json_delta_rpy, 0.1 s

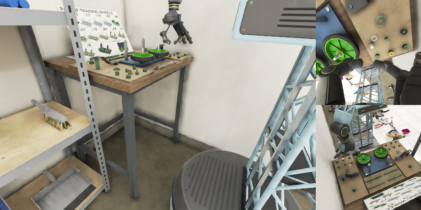R 545 -337 894, -8 11 -99, -51 -86 -5, 25, tips 0 -25 158, 30 125 157, 0 23 160, -30 125 156. Base. Camera 146 586 1012, 40 -78 -49, -88 -48 3

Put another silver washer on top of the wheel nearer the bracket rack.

{"arm": {"position": {"x": 2.5, "y": -2.6, "z": -1.6}, "rotation": {"roll": -0.6, "pitch": -0.5, "yaw": -3.5}}}
